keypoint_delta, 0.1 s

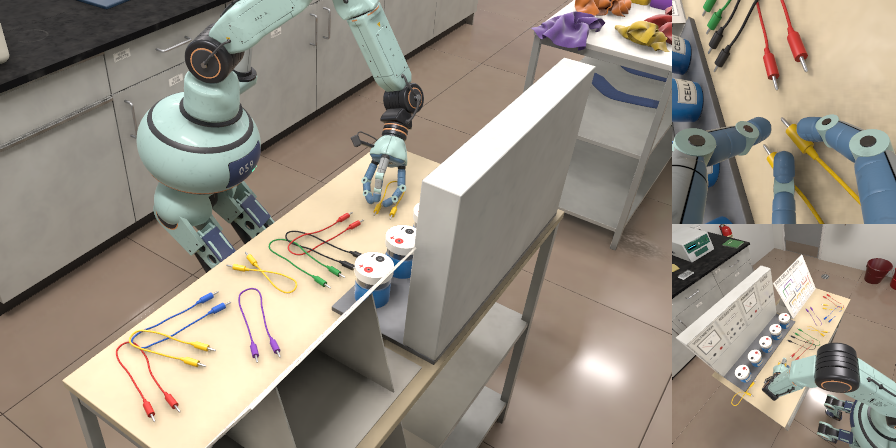R 121 950 1332, -23 67 -71, 20 74 64, 25, tips 0 -20 147, 18 10 147, -18 10 147. Base. Camera 984, 1 61 79, 100 -2 0

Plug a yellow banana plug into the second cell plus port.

R499501501500496496502503502i500500500m500500500 B500500500
